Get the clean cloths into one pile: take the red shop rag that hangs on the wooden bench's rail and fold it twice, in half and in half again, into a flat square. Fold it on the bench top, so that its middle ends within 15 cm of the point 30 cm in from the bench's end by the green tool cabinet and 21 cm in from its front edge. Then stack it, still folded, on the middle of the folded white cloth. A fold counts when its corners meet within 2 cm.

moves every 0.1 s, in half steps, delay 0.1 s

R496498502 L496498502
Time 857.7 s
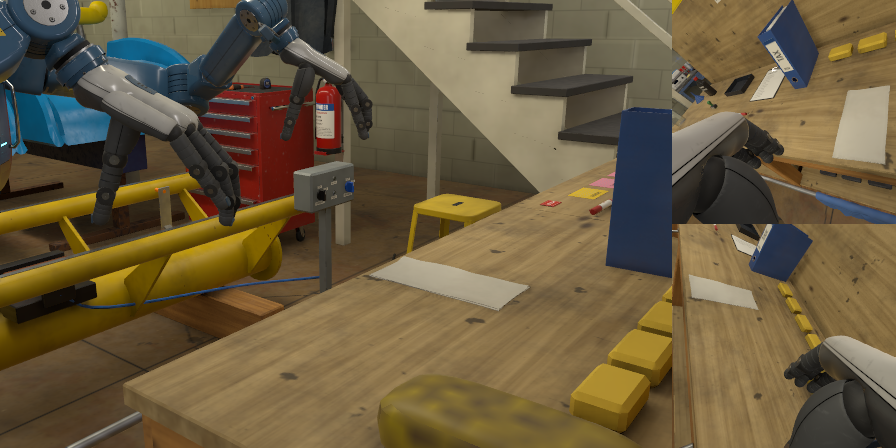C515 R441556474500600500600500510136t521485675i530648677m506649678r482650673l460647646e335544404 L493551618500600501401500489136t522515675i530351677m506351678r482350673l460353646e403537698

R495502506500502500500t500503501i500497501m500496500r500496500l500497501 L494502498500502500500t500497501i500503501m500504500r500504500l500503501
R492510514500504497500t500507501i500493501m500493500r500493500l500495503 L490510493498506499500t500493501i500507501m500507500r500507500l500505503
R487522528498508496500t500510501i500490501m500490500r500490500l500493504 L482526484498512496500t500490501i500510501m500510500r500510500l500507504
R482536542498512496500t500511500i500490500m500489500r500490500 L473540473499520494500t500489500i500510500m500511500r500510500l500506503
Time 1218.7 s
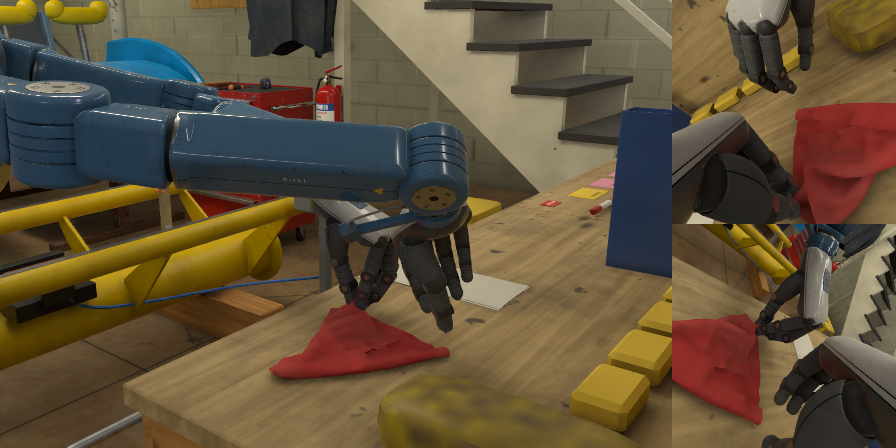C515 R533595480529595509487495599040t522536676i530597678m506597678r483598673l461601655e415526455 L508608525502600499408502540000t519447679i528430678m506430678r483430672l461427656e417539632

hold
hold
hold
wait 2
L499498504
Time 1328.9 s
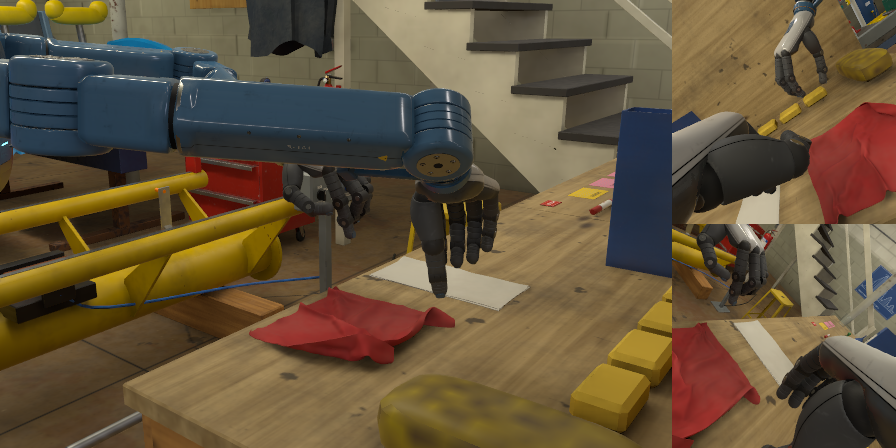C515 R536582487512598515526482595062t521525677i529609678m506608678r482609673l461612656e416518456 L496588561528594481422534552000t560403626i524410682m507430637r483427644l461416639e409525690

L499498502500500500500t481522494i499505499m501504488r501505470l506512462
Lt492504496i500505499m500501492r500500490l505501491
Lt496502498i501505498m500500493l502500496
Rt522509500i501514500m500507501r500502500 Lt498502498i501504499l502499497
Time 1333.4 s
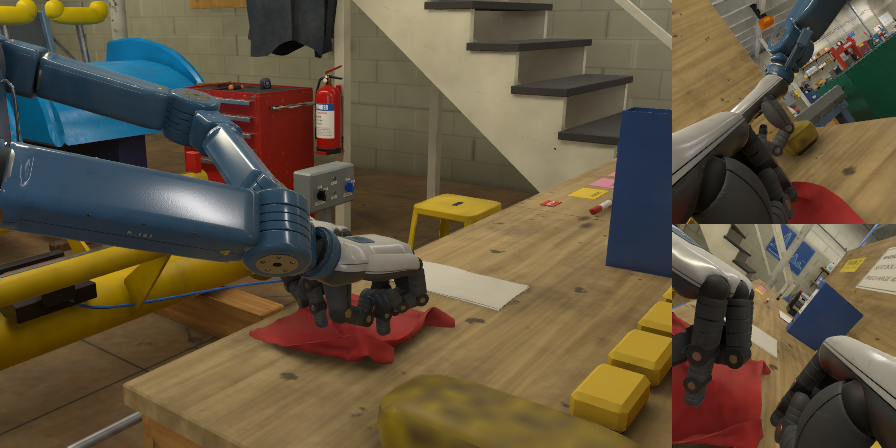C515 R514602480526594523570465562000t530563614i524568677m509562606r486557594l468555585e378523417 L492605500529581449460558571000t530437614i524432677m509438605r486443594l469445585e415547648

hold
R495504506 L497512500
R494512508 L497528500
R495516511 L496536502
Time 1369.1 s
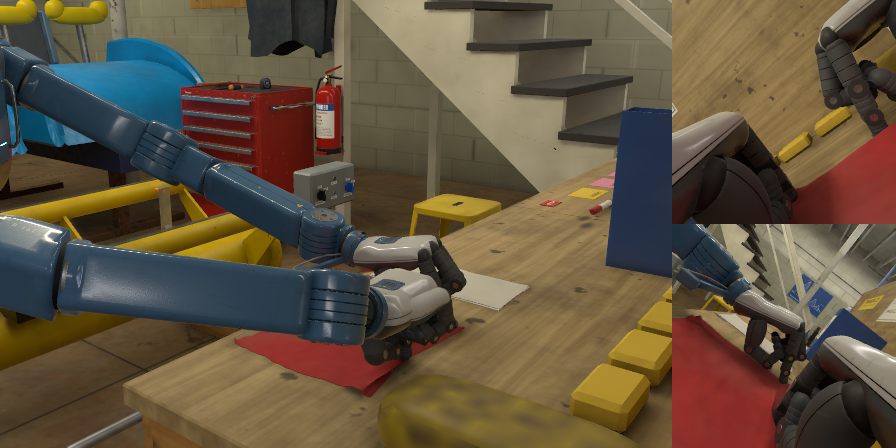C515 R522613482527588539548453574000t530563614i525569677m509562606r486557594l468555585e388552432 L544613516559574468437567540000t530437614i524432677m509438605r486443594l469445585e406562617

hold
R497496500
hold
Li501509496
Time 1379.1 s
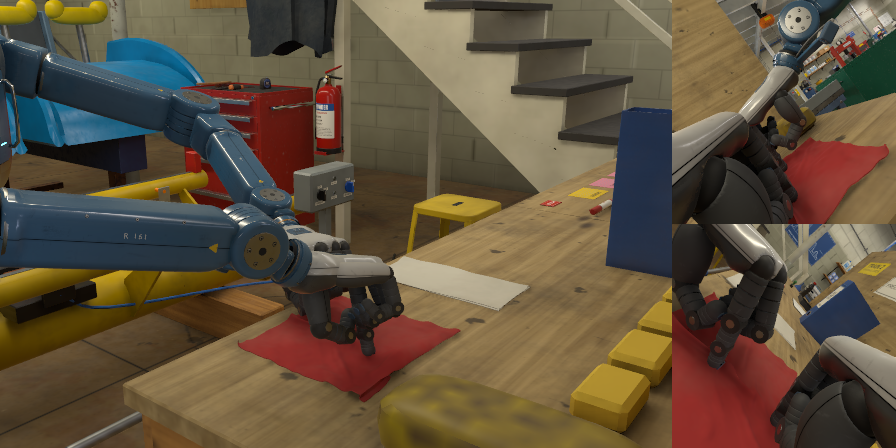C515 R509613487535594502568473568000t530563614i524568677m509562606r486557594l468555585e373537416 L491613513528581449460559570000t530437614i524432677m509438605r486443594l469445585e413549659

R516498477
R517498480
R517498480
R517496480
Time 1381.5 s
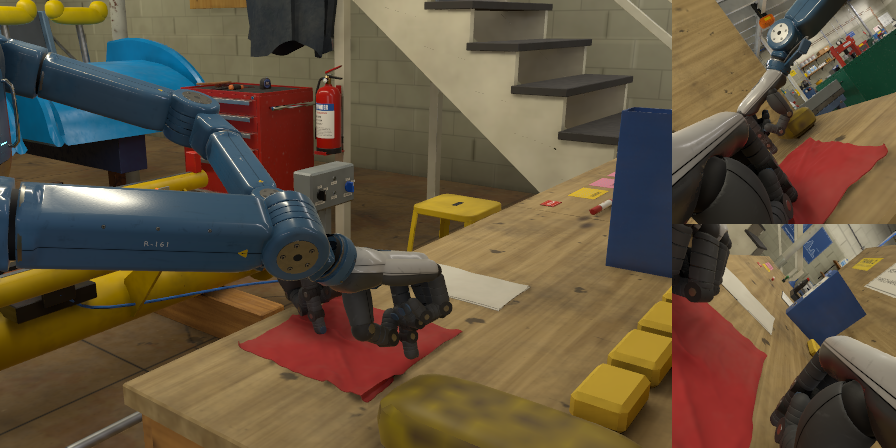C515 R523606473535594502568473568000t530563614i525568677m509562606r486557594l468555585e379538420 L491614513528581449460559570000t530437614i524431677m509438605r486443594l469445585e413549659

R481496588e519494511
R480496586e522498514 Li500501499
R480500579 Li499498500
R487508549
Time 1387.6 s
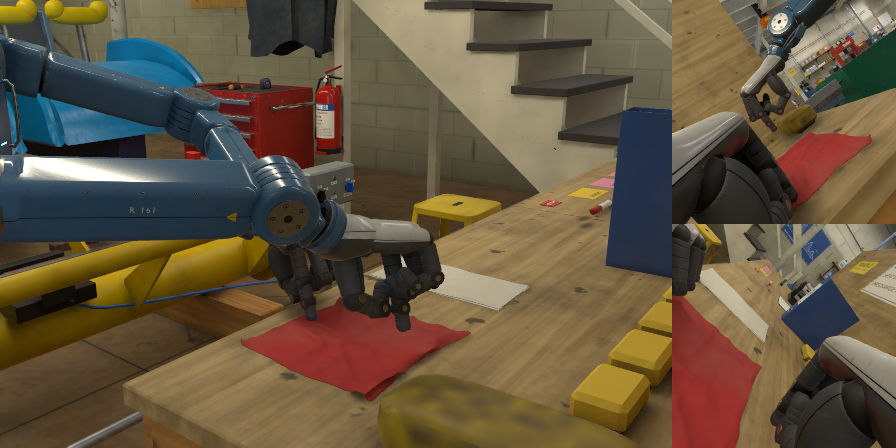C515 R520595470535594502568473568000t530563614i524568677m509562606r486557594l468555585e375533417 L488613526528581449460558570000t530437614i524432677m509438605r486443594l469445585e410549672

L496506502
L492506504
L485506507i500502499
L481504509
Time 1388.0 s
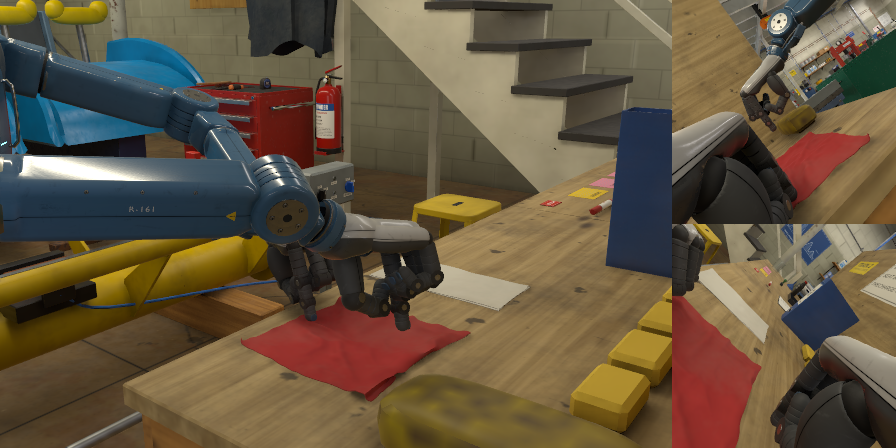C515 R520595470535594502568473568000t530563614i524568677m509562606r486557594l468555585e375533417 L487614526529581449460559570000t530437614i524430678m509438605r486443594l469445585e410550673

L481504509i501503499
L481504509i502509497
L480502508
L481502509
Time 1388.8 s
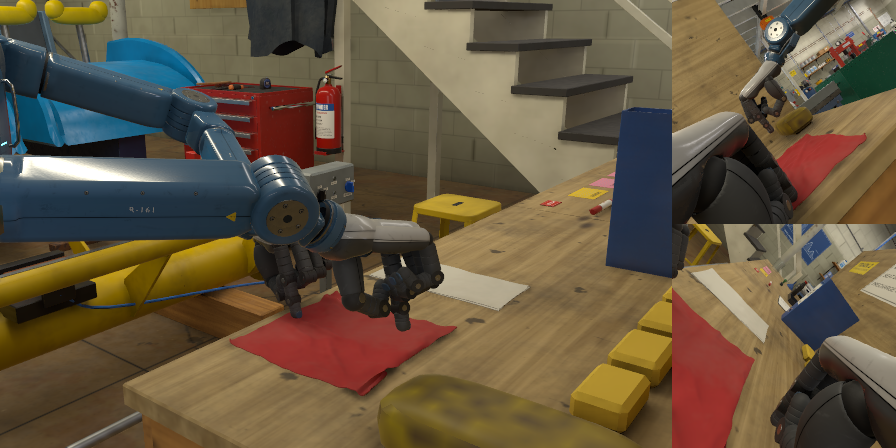C515 R520595470535594502568473568000t530563614i524568677m509562606r486557594l468555585e375533417 L481613529529581449460559570000t530437614i525433677m509438605r486443594l469445585e408550678

L497474500i500498500e513468492
L496474502i499497501e512468494
L499474502e509476494
L499482502e507488490
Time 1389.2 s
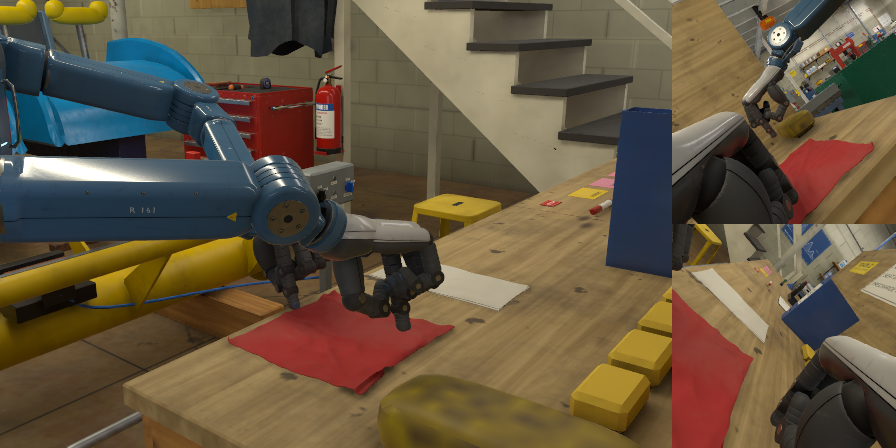C515 R520595470535594502568473568000t530563614i524568677m509562606r486557594l468555585e375533417 L481609529528581449460559570000t530438614i525435676m509438605r486443594l469445585e410545679

hold
Li500499500
hold
hold
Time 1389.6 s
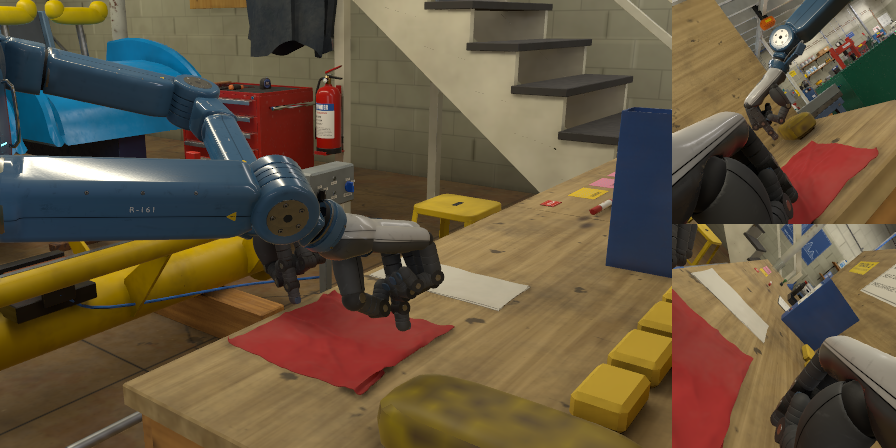C515 R520595470535594502568473568000t530563614i524568677m509562606r486557594l468555585e375533417 L481607529528581449460558570000t530437614i525433677m509438605r486443594l469445585e410542679

R491494506500504500500 L503492502502500501500
R481492509502510501500 L509488504505498504500
R472488512502518504500 L518478506508494506500
R461486516504526505500 L525472506511492508500
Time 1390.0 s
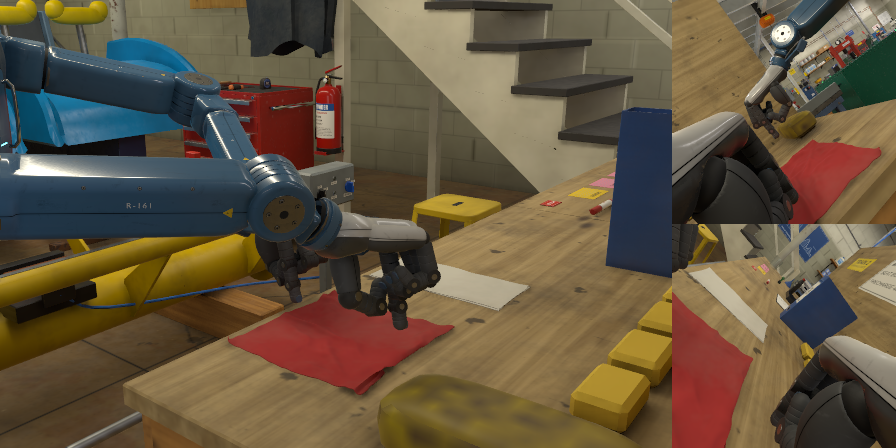C515 R518595471535594501571473566000t530563614i524568677m509562606r486557594l468555585e374532416 L482606529528582450459557571000t530438614i525435676m509438605r486443594l469445585e412539678

R456482520505528506500 L531466508513492509500
R453482521505530506500e480502490 L533466509516492509500
R453484521506532509500 L535466510517492510500
R455484522506532509500 L534464507517490510500
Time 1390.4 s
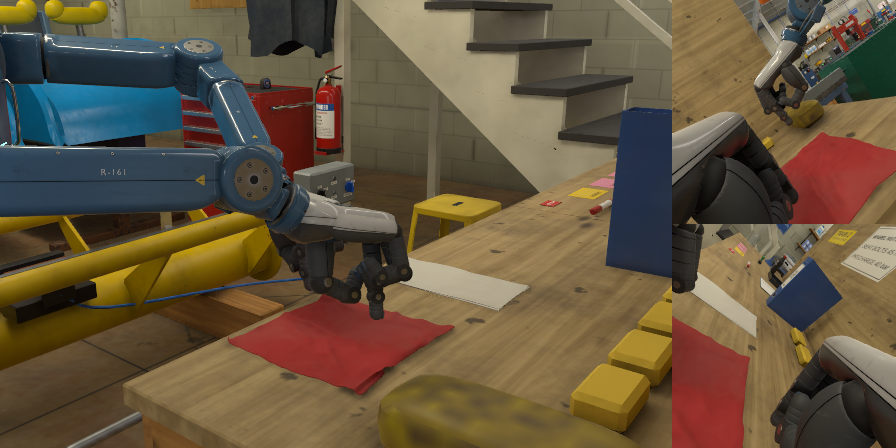C515 R510592474531595498584474548000t530563614i524568677m509562606r486557594l468555585e368529412 L489601531524588459451548573000t530438614i525435676m509438605r486443594l469445585e416518670

R455480522504532508500 L536464509517490510500
R453482521504532508500 L535464510517490510500
R454482519504532508500 L533466509516490509500
R457484518504528508500 L531468508514492508500
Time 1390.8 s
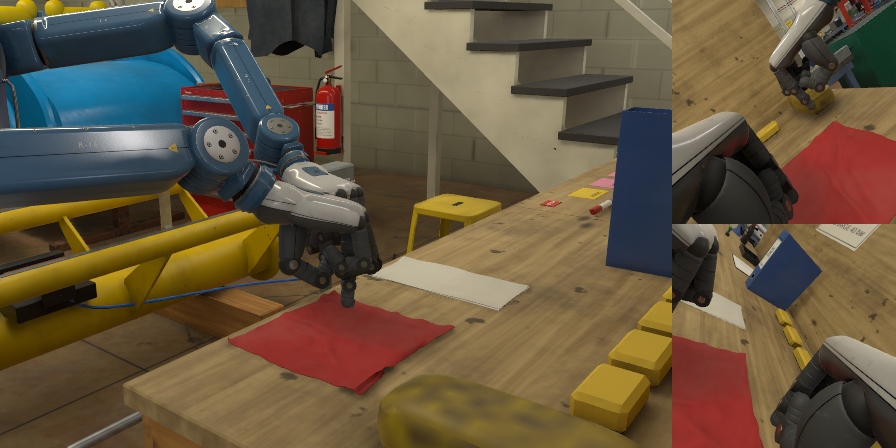C515 R500589478525597496594477525000t530563614i524568677m509562606r486557594l468555585e364528410 L496595534519594470442535573000t530438614i525435676m509438605r486443594l469445585e417492655

R469488515503522507500 L523476506513494507500
R480492510501514506500 L514482505509496504500
R488496506499506504500 L505490504
hold
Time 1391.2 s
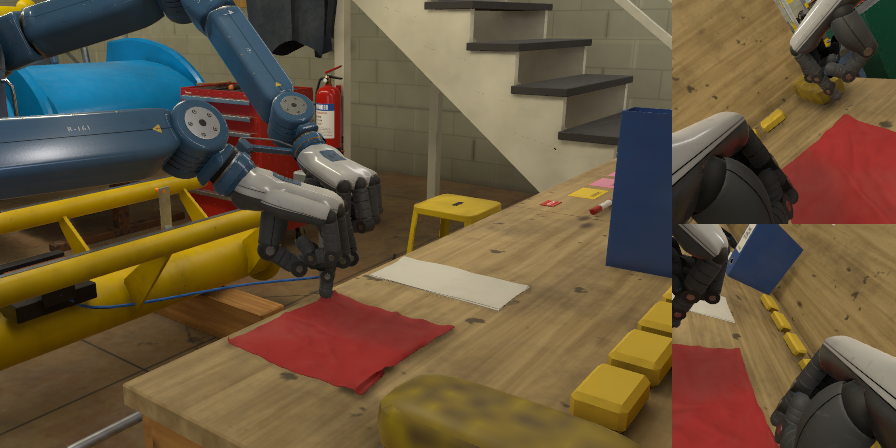C515 R493586480521598495598479508000t530563614i524568677m509562606r486557594l468555585e364528410 L502590535514596478437526573000t530438614i525435676m509438605r486443594l469445585e414477640

hold
R498496503
hold
hold
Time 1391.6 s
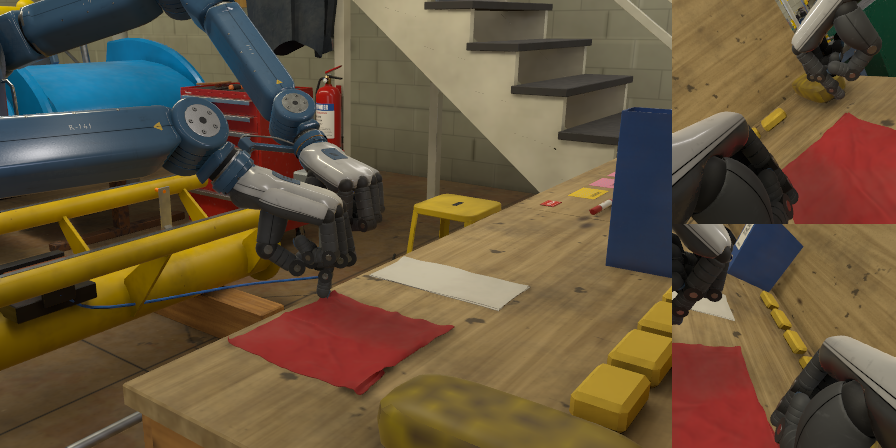C515 R492586480520598494598481507000t530563614i524568677m509562606r486557594l468555585e364528410 L502589535514597479437525573000t530438614i525435676m509438605r486443594l469445585e414476639

Lt500499502i499494502m500500501
Lt499501520i498478506m499498511r500501505
Lt496521551i498451507m498487542r499499531l501504517
Lt493560559i502435502m497448566r497466569l499489551
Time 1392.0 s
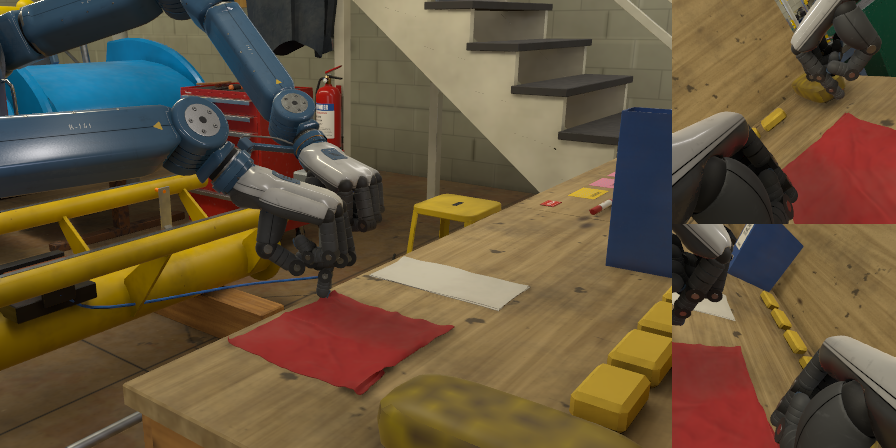C515 R492586480520598494598481507000t530563614i524568677m509562606r486557594l468555585e364528410 L502589535514597479437525573000t529437619i524428678m509438608r486444595l469445585e414476639

Lt493574539i505442496m498427558r497428572l494445567
Lt496556511i505467495m499435528r498412543l491408541
Lt499524498i504484496r500448511l494426510
Lt500508498m500482499r500479498l497464493
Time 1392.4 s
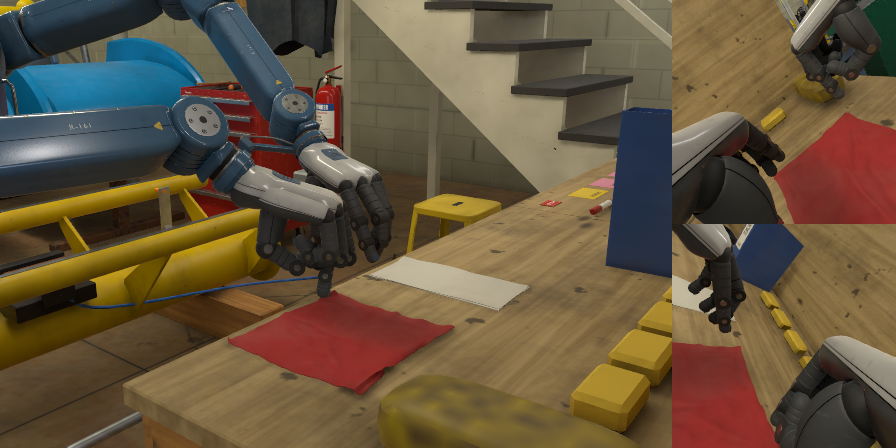C515 R492586480520598494598481507000t530563614i524568677m509562606r486557594l468555585e364528410 L502590535514597479437525573123t522508677i527358679m506369679r483378675l464394656e414476638

Lr499489498l500491496
Ll500494497
Rt500500502i500503501 Ll500495498
Rt500500518i499521505m499501513r500499505l500500501 Lm500499500
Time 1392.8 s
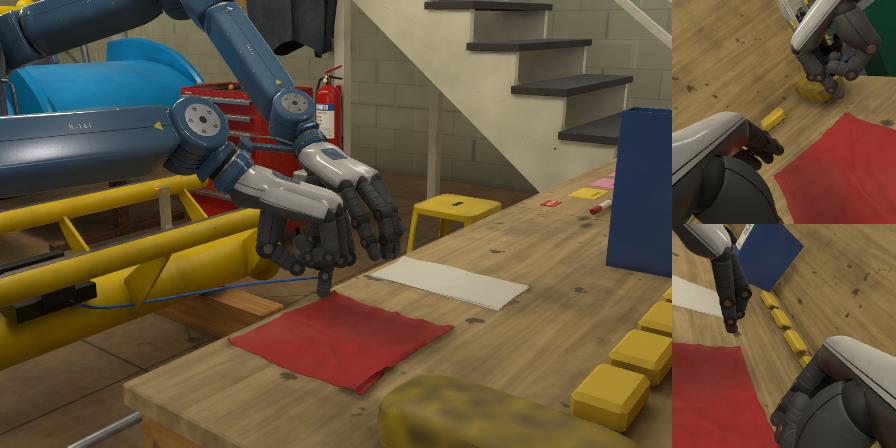C515 R492586480520598494598481507000t530563614i524568677m509562606r486557594l468555585e364528410 L502589535514597479437525573136t521516675i529352677m506352678r482351673l461358649e414476639

Rt496480550i500549506m498510541r499501531l501497517
Rt493442559i503564501m497548565r497534569l499511551
Rt493426540i506557495m498575555r496573572l493555566
Rt496442512i503531495m499566529r498589543l491586544
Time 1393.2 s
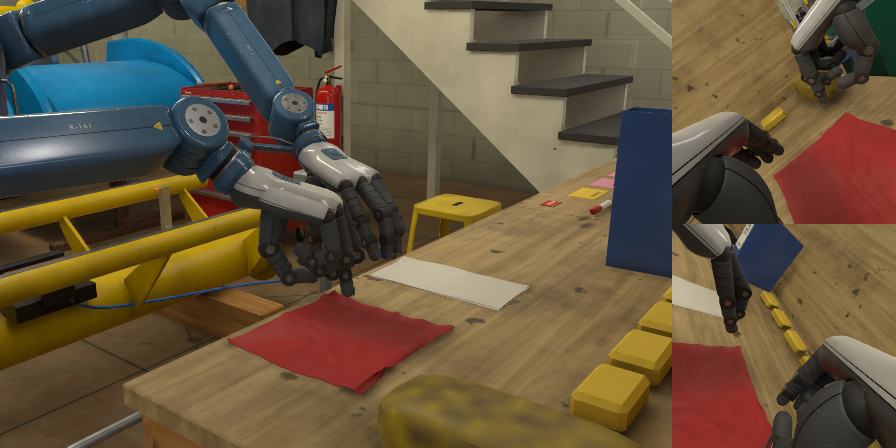C515 R492586480520598494598481507030t526544664i524615683m507574650r485558630l469551607e364528410 L502589535514597479437525573136t522516675i529352677m506351678r482350673l461354646e414476639

Rt499474498i503516496m500536505r500553511l494578509
Rt499492498m500519500r500522498l499534494
Rr500510498l500515493
hold
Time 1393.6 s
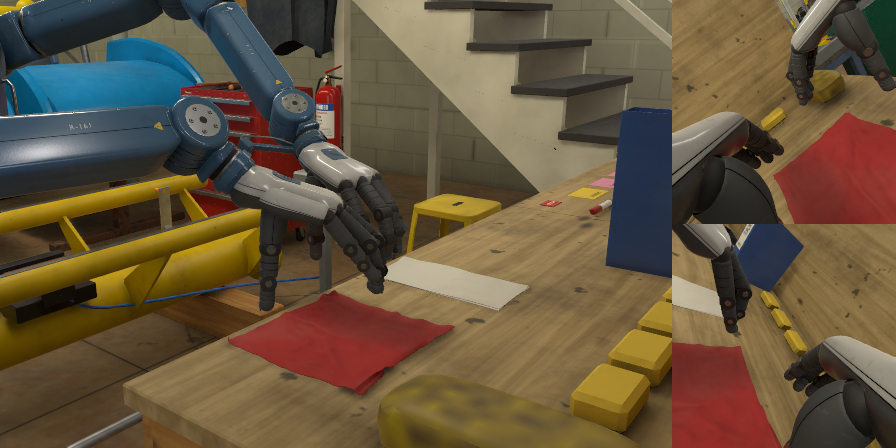C515 R492586480520598494598481507136t522486676i529648677m506642678r483641674l461640650e364528410 L502589535514597479437525573136t522516675i529352677m506351678r482350673l461354646e414476639

R498498503500502500500t500503501i500494501m500494500r500498499l499497502 L497498500t500493502i500503501m500503500r500503500l500502501
R496500502t500507501i500491501m500489499r500491500l500490505 L499500502t500489502i500506501m500506500r500506500l500505503
R495502504502504501500t500510501i500489501m500489500r500488500 L500502500502498501500t500487501i500509501m500509500r500509500l500507504
R495504504502508501500t500510500i500490500m500491500r500489500l500494502 L504502498t499489500i500510500m500510500r500510500l500507503
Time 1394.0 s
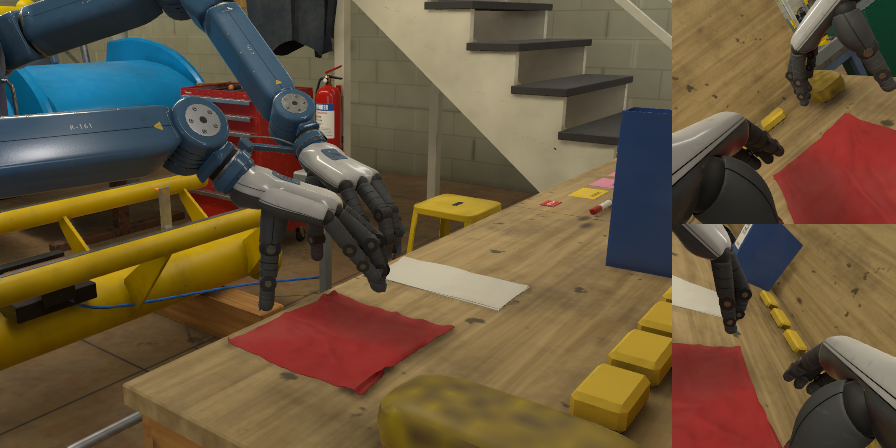C515 R492586481520598494598481506133t521488676i529642678m506642678r483643673l461636651e364528410 L502590535514597479437525573134t522510677i529355678m506354678r482353673l461358648e414476638

R492506504503510502500t500510500i500490500m500491500r500489500l500493503 L505502496503500502500t499491500i500509500m500511500r500511500l500508504
R492508504503510502500t500510500i500490500m500489500r500490500l500491502 L506506499503500502500t500491500i500510500m500511500r500511500l500507503
R492508504503510502500t500511500i500490500m500489500r500490500l500490501 L507506497503500502500t500490500i501510500m500511500r500511500l499506502
R492508504503510502500t500511500i500490500m500489500r500489500l500490500 L505508496503500502500t500490500i501511500m500511500r500511500l500509502e500514463
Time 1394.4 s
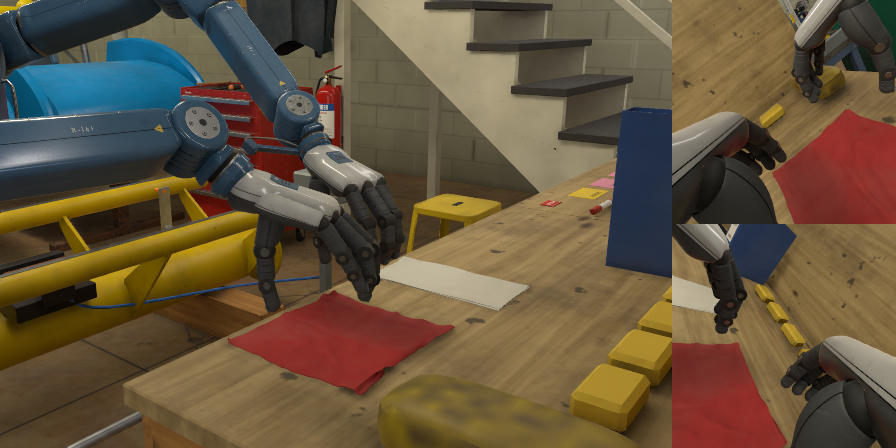C515 R491588481518598496598482499107t522501677i529629678m506630678r483629673l461627655e365529411 L504591534512597481435523573107t521496677i529368678m506367678r482367673l461368653e413476633

R492506504502510501500t500511500i500489500m500489500r500489500l500491500 L507504497503498502500t500490500i500510500m500511500r500511500l500510501e500516466
R492506504500510503500t500511500i500489500m500489500r500489500l500490500 L505506496503498502500t500491500i500510500m500511500r500511500l500510500
R492508504502510504500t500511500i501489500m500489500r500489500l500494500 L507504497t500492500i500510500m500511500r500510500l500510500
R493508503503510502500t500511500i501490500m500490500r500495500l500495500 L507504497503500502500t500492500i500511500m500511500r500510500l500510500e503522475
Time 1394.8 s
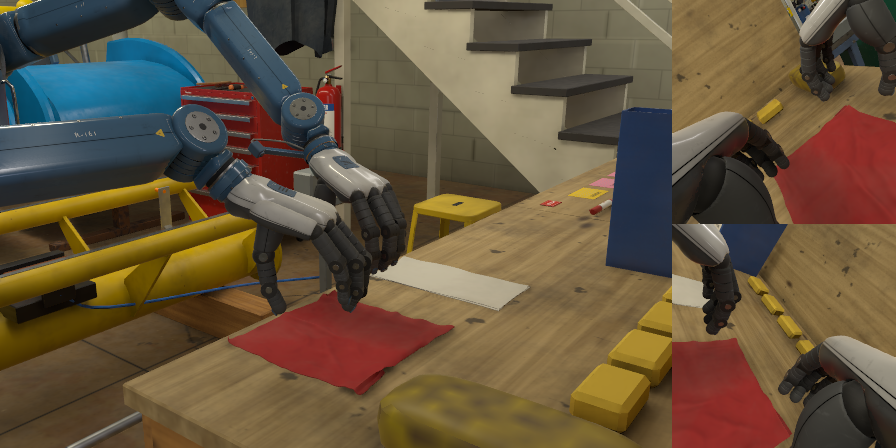C515 R490591481516599496598484491079t522515677i529615678m506615678r483615673l461614655e366531411 L506593534510598483434519573081t521484677i530382678m506381678r482381673l461381655e413477627

R494508505503510502500t500509500i500495500m500495500r500495500 L507506497t500491500i500510500m500505500r500505500l500505500e506528477
R494506505503510502500t500503500i500497500m500497500r500496500 L507508497503498502500i500505500m500505500r500505500l500504500e505528479
R492508504502510501500t500503500 L507506497503498502500t500497500i500503500m500504500r500505500e506530482
R492508504500510503500i500496500m500498500 L507504497503500502500i500502500m500501500r500504500e504530484
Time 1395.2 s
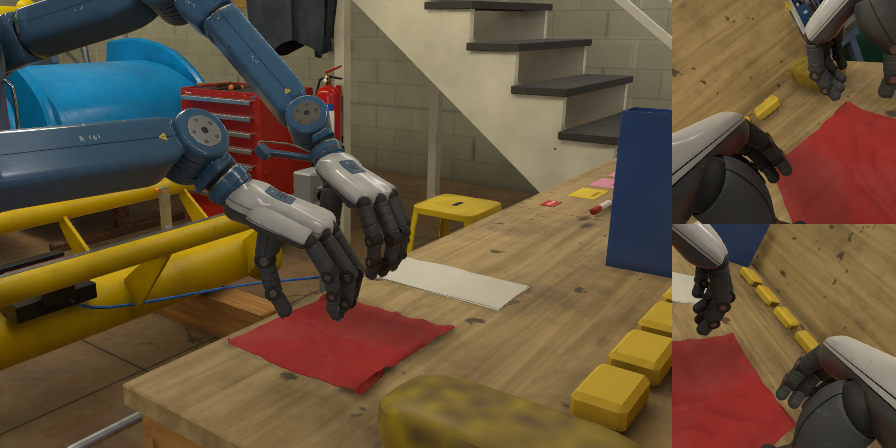C515 R489593482514599498598486483059t522526677i530606678m506607678r483608673l461609655e367532412 L508595532507599485434516573061t521474677i530394678m506391678r482390673l461390655e413480624

R492508504502510504500t499500500i500499500m500499500 L505506496503500502500t500494499i500505499m500502499e503530482
R492506504503510502500t500501500 L507506497502498501500t500499500i500501500m500501500e506532482
R492508504503510502500 L507506497502498501500i500499500e504532484
R492508504503510502500 L507504497503500502500t500502500e503532482
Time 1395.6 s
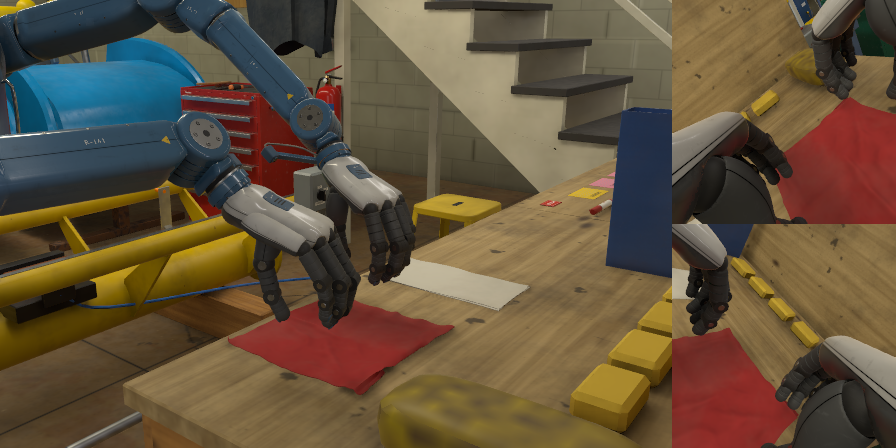C515 R487595482512599499596488475057t521527677i530604678m506605678r483606673l461609655e368533413 L510597531505599487433513573053t521470677i530397678m506394678r482394673l461391655e414484621

R493506503502512504500 L507504497503500502500e504534481
R492508504502510504500 L507506497503498502500e504536484
R492508504502510501500 L505506496
R492508504502510501500 L505504496502500501500
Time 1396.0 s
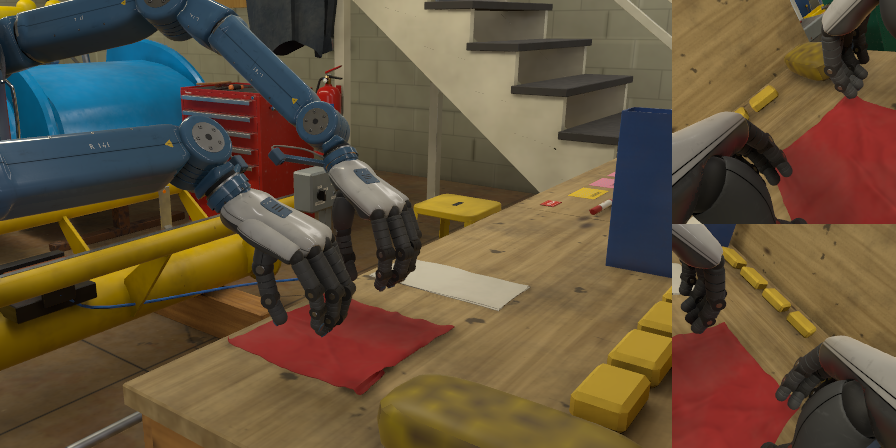C515 R486598483509600501594491467056t521528677i530605678m506605678r483606673l461609655e370534414 L512599531503599490432509573056t521472677i530395678m506395678r482394673l461391655e415488619

R492506504503510502500 L505506496503500502500
R492506504503510502500 L507506497503498502500e502540480
R493508503503510502500 L507504497503498502500e504544484
R492508504502510504500e514504508 L507506497
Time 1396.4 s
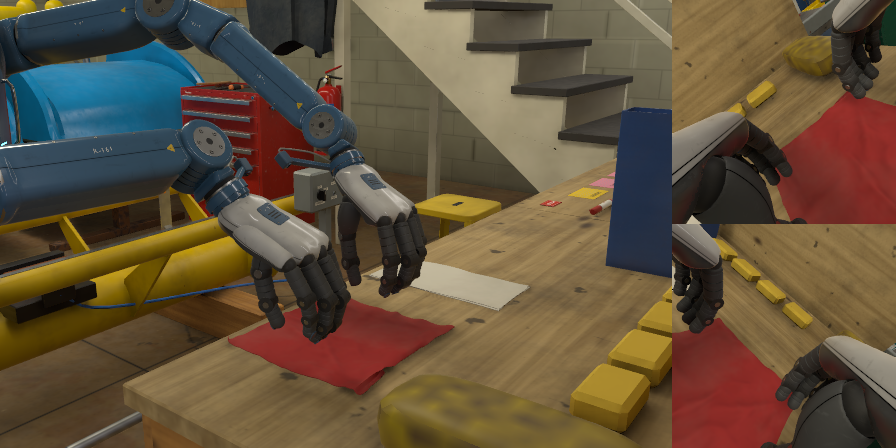C515 R485600483509600503591493459056t521528677i530605678m506605678r483606673l461609655e371535415 L514601530500600492432506573056t521472677i530395678m506395678r482394673l461391655e415492616

R492506504502510504500 L505506496502500501500
R495506504502510501500 L507504497502500501500
R495506504502508501500 L504504498503500502500e502548484
R495504504502506501500 L501502498e501542491
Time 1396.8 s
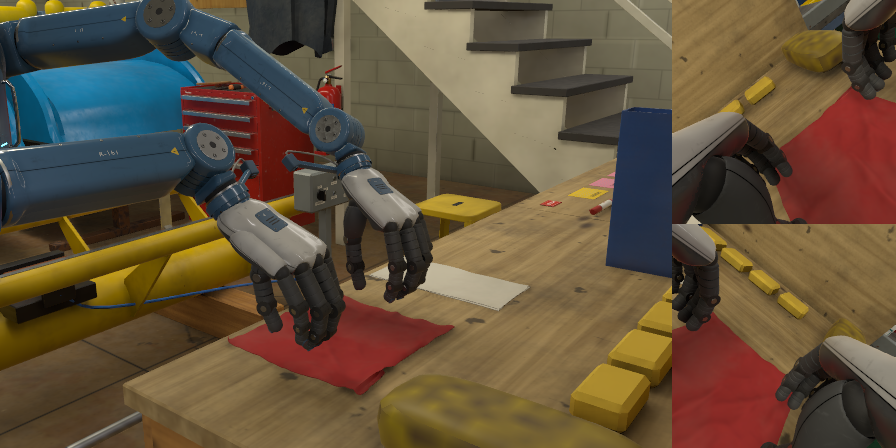C515 R484602484507600504588496452056t521528677i530605678m506605678r483606673l461609655e372536415 L516603529498600494432503573056t521472677i530395678m506395678r482394673l461391655e415497613

R496500502502504501500 L500500503e503532490
R496498502 L498498503e501526496
hold
hold
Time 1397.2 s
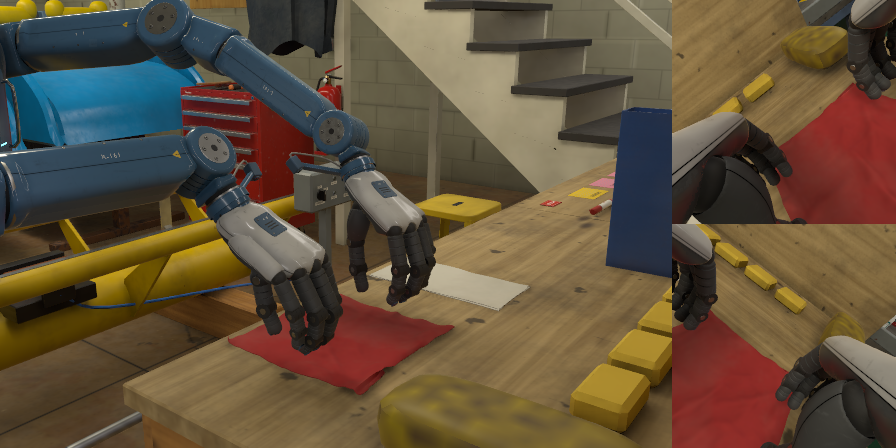C515 R483604484506600505586497449056t521528677i530605678m506605678r483606673l461609655e373537416 L516604528498600495432502573056t521472677i530395678m506395678r482394673l461391655e416500614

hold
R499504502 L496504502
R498514503 L496514502
R496524502 L496526502e504552498
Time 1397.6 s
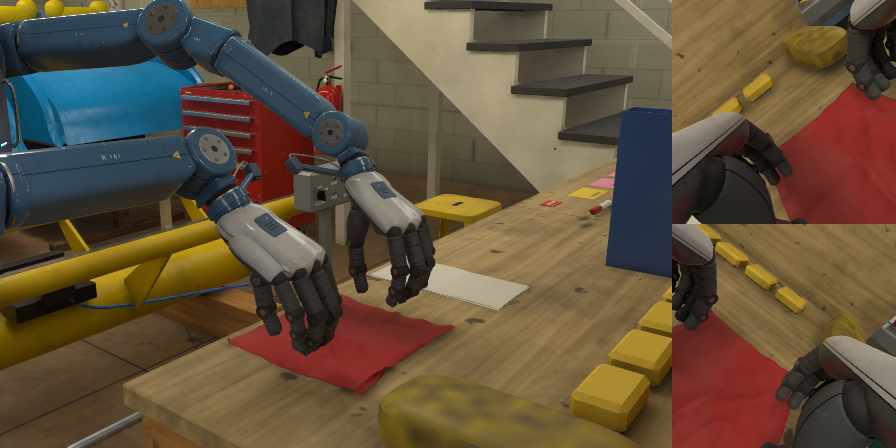C515 R483604484506600505586497449056t521528677i530605678m506605678r483606673l461609655e373537416 L516605528498600495432502573056t521472677i530395678m506395678r482394673l461391655e416501614

R497532500 L496530502e507560497
R499532502 L496532505e502554494
R498526503 L498524503e500548493
R497512500 L496514502e499540494
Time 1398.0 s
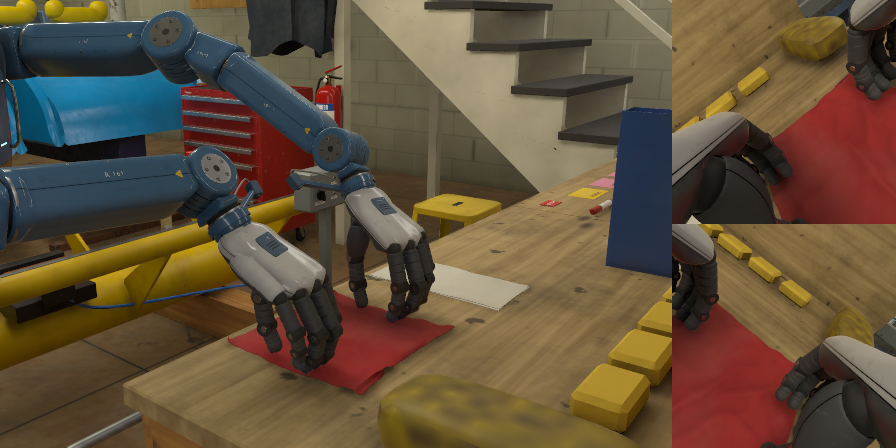C515 R483611484506600505586498449056t521528677i530605678m506605678r483606673l461609655e373539417 L517612528497600495432502573056t521472677i530395678m506395678r482394673l461391655e416508615

R496508502 L493512503e501538496
hold
R499504502
Rm499500500
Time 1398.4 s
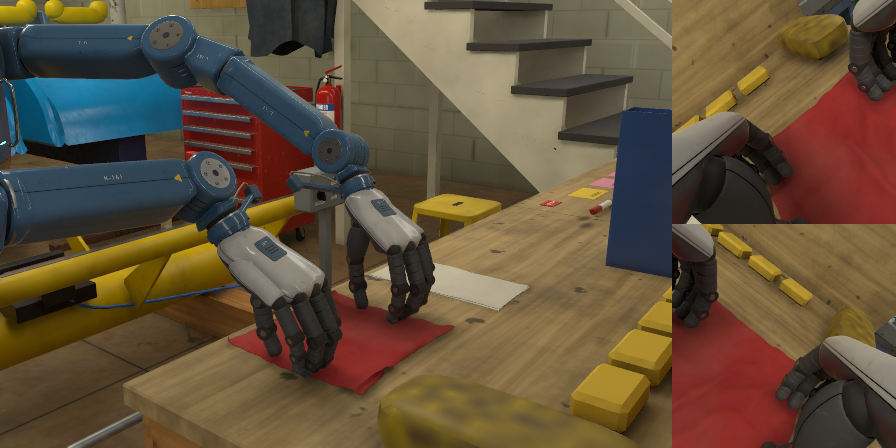C515 R483612484506600505586497449056t521528677i530605678m506605678r483606673l461609655e373539417 L517612529498600495431502573056t522472676i530395678m506395678r482394673l461391655e417510615

hold
Rt500501500i500497500m500499500r500498500l500498500 Lt499499500i500502500m500501500r500502500l500501500
R499506502t500505500i500494500m500495500r500495500l500495500 Lt500496500i500505500m500505500r500506500l500505500
Rl500495500 Li500505500
Ri500494500m500496500r500495500l500495500 Li500505500r500506500l500505500
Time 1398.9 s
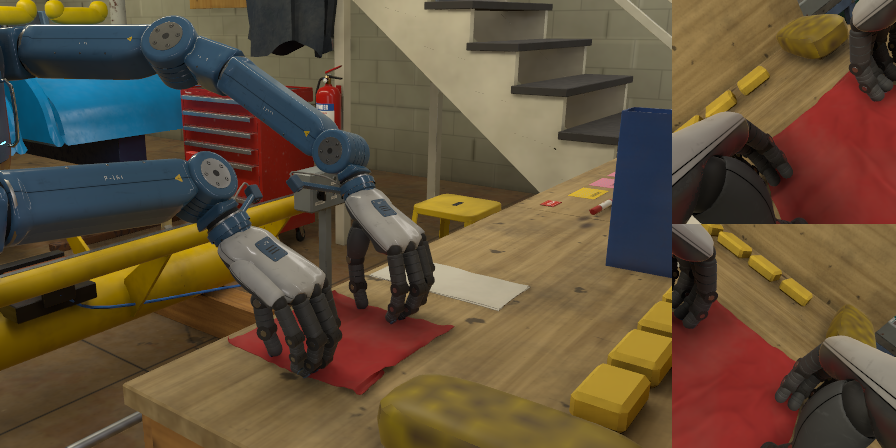C515 R483613484506600505586498449051t521529677i530601678m506602678r483603673l461606655e373539417 L517612529498600495431502573053t522472676i530398678m506397678r482398673l461394655e417511615

Rt500505500i500494500m500496500r500495500l500495500 Lt499496500i500505500m500504500r500506500l500505500
Ri500494500m500496501r500495500l500495500 Lt499501500i500505500m500504500r500506500l500505500
Rt500505500i500494500m500496501r500495500l500495500 L494512501498500499500i500506500m500504500r500506500l500505500
Rt500505500i500494500m500495500r500495500l500495500 Li500506500m500504501r500506500l500505500
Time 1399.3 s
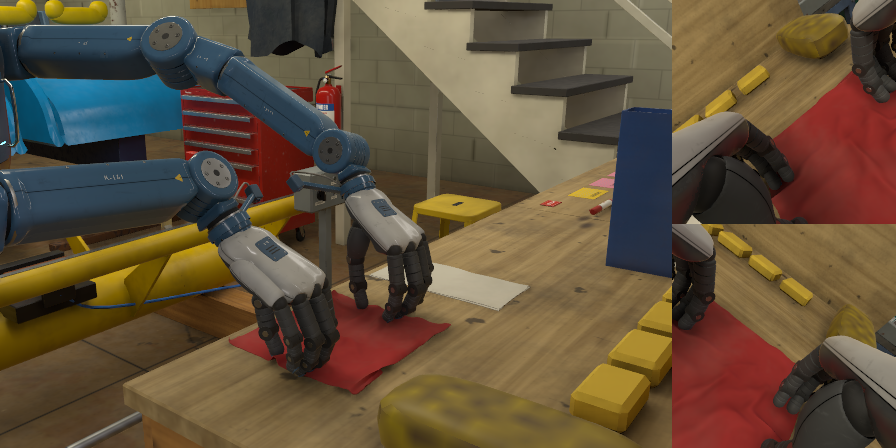C515 R483612484506600506586498449042t521532677i530594678m506597678r483596673l461599655e373539417 L517612529497600496431501573047t522472676i530404678m506403677r482405673l461400655e417511614

Rt500505500i500494500m500495500r500495500l500495500 Li500506500m500504501r500506500l500505500
Rt500506500i500494500m500495500r500495500l500495500 Li500506500m500504501r500506500l500505500
Rt500506500i500494500m500495500r500495500l500495500 Li500506499m500504500r500506500l500506500
Rt500507500i500494500m500495500r500495500l500495500 L494512501i500506499m500504500r500506500l501506500
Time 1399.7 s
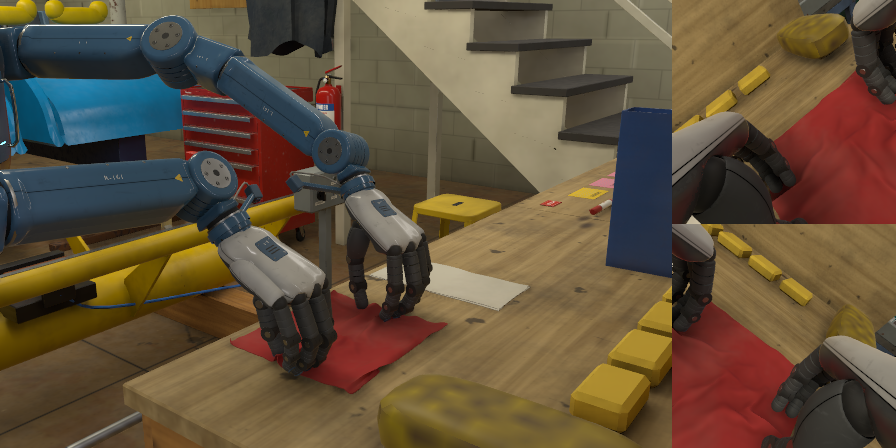C515 R483612484506600506586498449031t522536677i530586678m506591678r483590673l461593655e373539417 L517612528498600495431502572041t522472676i530412678m506408678r482412673l460407655e417510614

Rt500507499i500494499m500495500r500495500l500495500 Li500505500m500504500r500506500l501506500
R499508502t500507499i500493499m500495500r500495500l500495500 Lm500504500r500506500l500506500
Rt499507500i500494500m500495501r500495500l501495500 Li500504500m500504500r500506500l500505500
Rm500496500r500495500l501495500 Li500505500m500504501r500506500l500505500
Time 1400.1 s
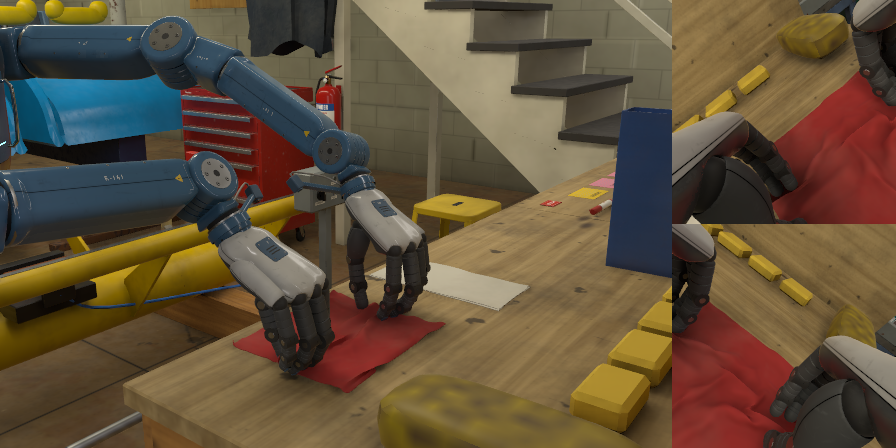C515 R483613484506600505586498449017t522543676i530578678m506584677r483584673l460587655e373540417 L517612528497600496431501572036t521472676i530417678m506413677r482420673l461414655e417511614

Rt499505500i500495500m500496500r500495500l500495500 Li500505500m500503501r500506500l500506500
Rt500507499i500494499m500495500r500495500l500495500 Li500505500m500504501r500506500l500505500
Ri500494499r500495500l500495500 Li500506500m500504501r500505499l500506500
Rt500502500m500496501r500495500l500495500 Li500506500m500504501l500506500
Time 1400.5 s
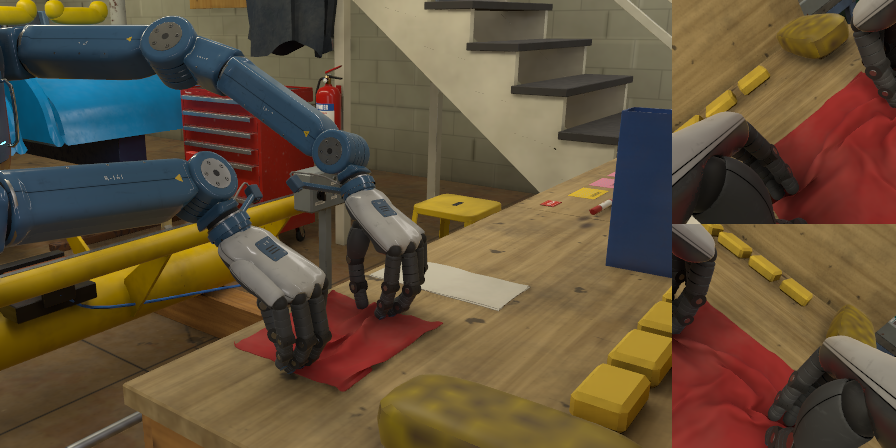C515 R483613484506600505586498449007t522547677i530573678m506578677r483578673l461580655e373540417 L517612528498600495431502572030t521472676i530423678m506419677r482428673l461421655e417511614

Rm500496500r500495500l500495500 Li500506499m500504500l500505500
Rm500496500r500495500l500495500 Li500505499m499504500r500501500
Rm500495500 Lm499504500
Lm500503501
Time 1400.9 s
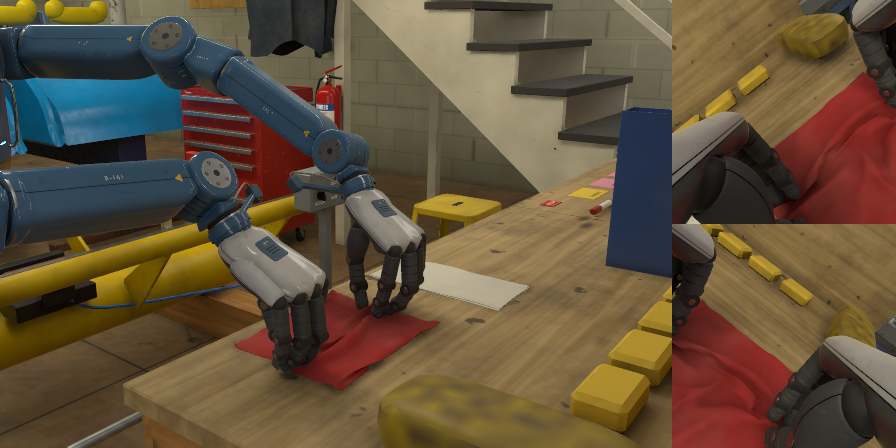C515 R483612484506600505586498449005t522547677i530572678m506573678r483571673l461574655e373540417 L517612528498600496431502572023t521472676i530430678m506425677r482430672l460427655e417511614

Rt500509498i499496499m500500499 Lm500503501
Rt501519495i499491497m500499499 Lm500504501
Rt502528491i498486495m500497498 Lt500488500i500501500m500499501
Rt502526491i498486494m500495498 Lt501477497i499506497m500501499
